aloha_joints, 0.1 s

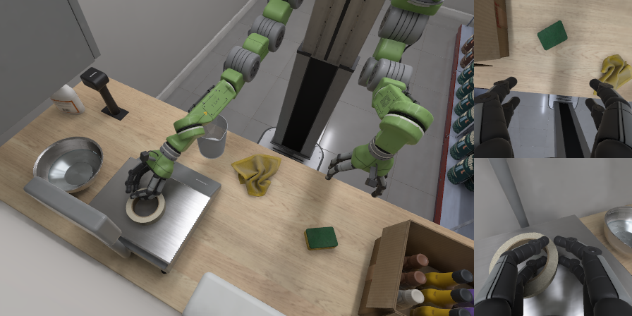R joints 4 49 22 20 145 40 -72, 891 -312 141, 82 -29 -50, -34 -94 -1, 6, tips 18 -13 146, 18 9 146, -18 16 146, -18 -17 146. L joints 6 29 83 6 108 163 -164, 594 244 237, 1 -2 -100, 9 -100 2, 115, tips 18 66 147, 18 -65 147, -18 -65 147, -18 65 147. Torso joints 740. Camera 1083 86 909, -49 -21 -84, -46 89 5
[0.099, 0.513, 1.451, 0.103, 1.878, 2.846, -2.854, 0.91, 0.018, 0.066, 0.147, 0.018, -0.065, 0.147, -0.018, -0.065, 0.147, -0.018, 0.065, 0.147, 0.069, 0.860, 0.385, 0.354, 2.537, 0.705, -1.252, 0.05, 0.018, -0.013, 0.146, 0.018, 0.009, 0.146, -0.018, 0.016, 0.146, -0.018, -0.017, 0.146, 0.740]

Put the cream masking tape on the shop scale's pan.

[0.115, 0.480, 1.400, 0.202, 1.936, 2.808, -2.667, 0.78, 0.018, 0.058, 0.147, 0.018, -0.054, 0.147, -0.018, -0.054, 0.147, -0.018, 0.054, 0.147, 0.068, 0.829, 0.427, 0.367, 2.543, 0.727, -1.273, 0.36, 0.018, -0.031, 0.146, 0.018, 0.031, 0.146, -0.018, 0.030, 0.147, -0.018, -0.030, 0.147, 0.741]
